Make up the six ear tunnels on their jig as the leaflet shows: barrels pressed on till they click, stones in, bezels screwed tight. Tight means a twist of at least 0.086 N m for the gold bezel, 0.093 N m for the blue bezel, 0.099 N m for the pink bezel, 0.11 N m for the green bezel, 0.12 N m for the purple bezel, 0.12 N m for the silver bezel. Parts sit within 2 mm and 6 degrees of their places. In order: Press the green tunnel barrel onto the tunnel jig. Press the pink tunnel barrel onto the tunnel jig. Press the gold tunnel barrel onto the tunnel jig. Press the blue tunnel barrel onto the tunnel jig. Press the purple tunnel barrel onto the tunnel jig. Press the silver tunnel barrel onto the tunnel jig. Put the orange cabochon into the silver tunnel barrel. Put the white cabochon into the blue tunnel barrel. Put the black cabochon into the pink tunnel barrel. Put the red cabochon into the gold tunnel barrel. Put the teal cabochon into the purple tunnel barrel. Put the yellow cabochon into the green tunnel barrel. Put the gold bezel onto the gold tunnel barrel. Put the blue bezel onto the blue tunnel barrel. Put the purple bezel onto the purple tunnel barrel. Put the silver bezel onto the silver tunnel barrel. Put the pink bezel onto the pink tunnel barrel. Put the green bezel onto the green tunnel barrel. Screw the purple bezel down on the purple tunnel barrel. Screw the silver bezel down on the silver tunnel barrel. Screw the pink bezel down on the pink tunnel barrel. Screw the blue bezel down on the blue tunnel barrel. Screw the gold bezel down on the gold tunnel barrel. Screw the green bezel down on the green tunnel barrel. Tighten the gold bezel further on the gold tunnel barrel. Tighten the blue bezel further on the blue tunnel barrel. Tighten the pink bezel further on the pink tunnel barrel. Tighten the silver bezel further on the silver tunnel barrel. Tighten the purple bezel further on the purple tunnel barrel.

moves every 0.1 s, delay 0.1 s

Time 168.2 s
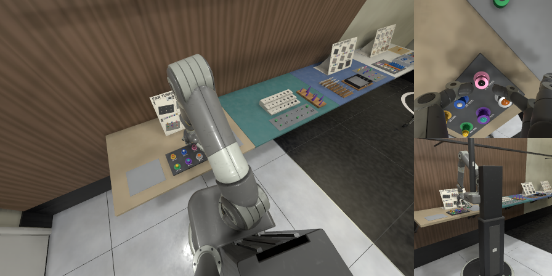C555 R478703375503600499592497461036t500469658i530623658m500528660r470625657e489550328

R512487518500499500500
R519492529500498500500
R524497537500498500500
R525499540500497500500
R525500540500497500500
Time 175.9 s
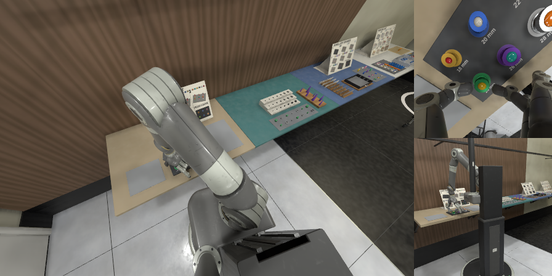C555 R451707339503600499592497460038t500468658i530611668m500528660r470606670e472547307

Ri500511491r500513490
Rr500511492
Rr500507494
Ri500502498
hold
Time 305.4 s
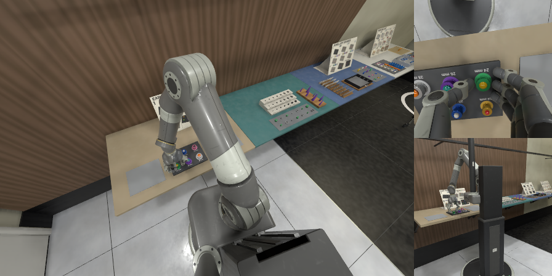C555 R451705340500600500408500461038t500469676i530529678m500530678r470529678e489546323

R500500500500443500500
R500500499500445500500t500504500i500496500m500495500r500496500
R500500501500455500500i500495500r500495500
R500500500500468500500t500504500m500495500
R500500500500496500500t500504500i500495500m500495500r500496500
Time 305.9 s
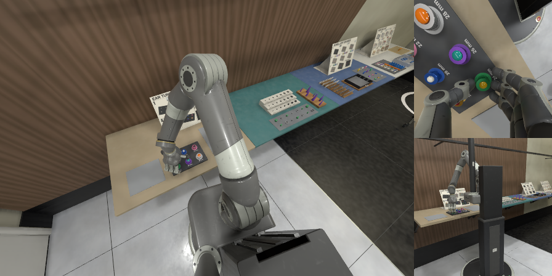C555 R451705340500600500482500402032t500472676i530526678m500526678r470525678e497549331

R500500501500523500500t500502500i500499500m500498500r500499500
R500500501500541500500t500509497i500496499m500495498r500496499
R501501500500552500500t500515495i500494498m500491497r500493498
R501501499500557500500t500514495m500490497
R501500499500558500500t500512496i500495499m500489497r500495499
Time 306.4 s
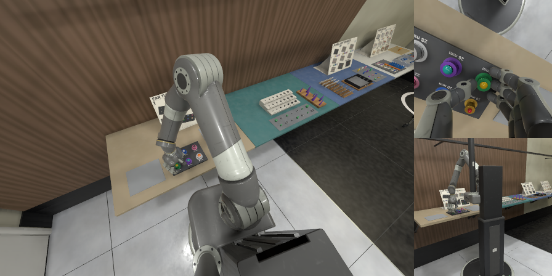C555 R451705340500600500428500431026t500476675i530520677m500526678r470519677e494548328

R500500498500558500500t500510497
R500500498500557500500t500508498i500499500m500490498
R499500498500557500500t500506498i500501500m500491498r500501500
R499500498500557499500t500505499i500502501m500492498r500502501
R499500499500556499500t500504499i500503501r500503501
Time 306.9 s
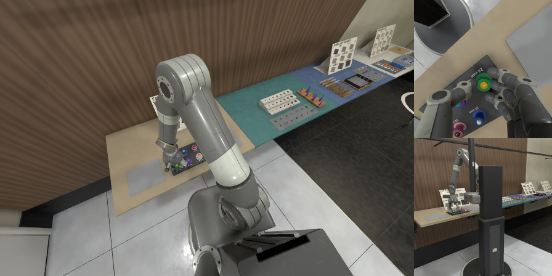C555 R451705339500600500406500535027t500477675i530517676m500526679r470516676e486546320

R499500499500557500500t500503499m500493498
R499500499500557500500t500503499r500502500
R500500500500557500500t500502499i500502500
R500501500500557500500
R499500500500556499500t500503499i500501500m500492498
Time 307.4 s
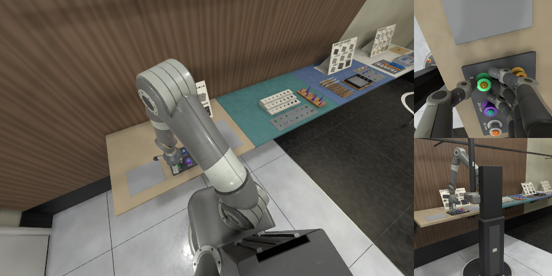C555 R451705339500600500491500600028t500475675i530520677m500526679r470519677e478545312

R499500499500556499500t500505499i500499500m500491498
R500500499500557500500t500506498i500498500r500499500
R500500500500557500500t500506498
R500500500500557500500m500490498
R500501500501556500500t500505499
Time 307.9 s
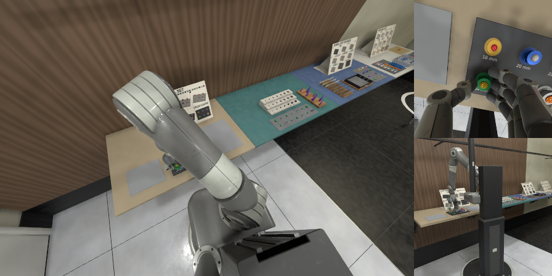C555 R450705339500600499585500552027t500476675i530519677m500526679r470519677e470547302

R500501500500556499500m500492498
R500500500500557500500t500504499i500501500
R500500500500555500500t500503499m500495498
R500500500500545500500t500501500i500501500m500498500
R500501500500534499500t500499500m500501500r500501500
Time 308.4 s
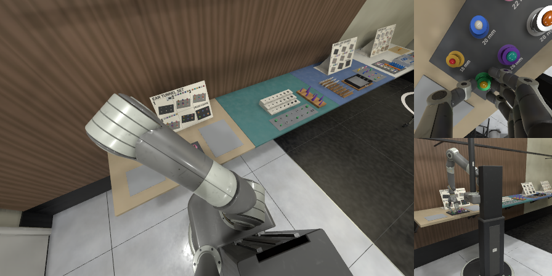C555 R450705340500600499587500450027t500475676i530520677m500526679r470519677e461551291

R500500500500518500500t500498500i500502500m500502500r500503500
R501500500501505500500t500497500i500503500m500503500r500504500
Rt500496500i500505500m500504500r500505500
Rt500495500i500507501r500507501
R500500500500498500500i500506501m500501499r500507501
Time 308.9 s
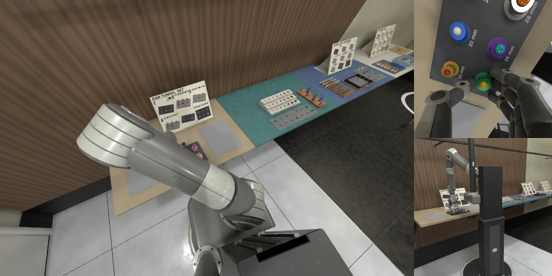C555 R450705340500600500572500431035t500472676i530523677m500530679r470523677e457553287

R500500500500487500500i500505501
R500500499500474500500m500499499
R500500499500459500500
R500499500500448500500
R500499500499444500500
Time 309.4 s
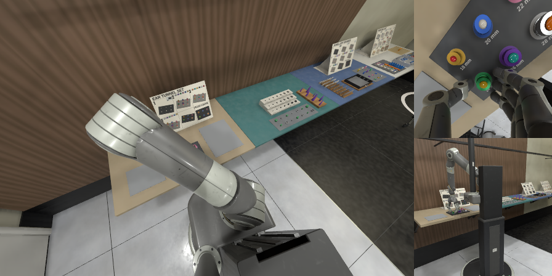C555 R450705339500600500596500474038t500469676i530529678m500530678r470529678e461551291

R500500500499443500500
R500500500500443500500
R501499499500443500500
R501499499500444500500
R501500500499444500500
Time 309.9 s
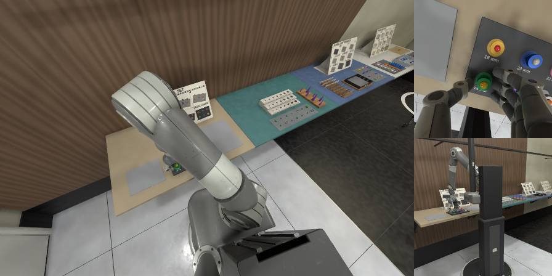C555 R451705339500600500566499575038t500468676i530529678m500530678r470529678e470547302

R500500500499443500500
R500500500500443501500
R501500500500444500500
R501500500500444500500
R500500500499443500500
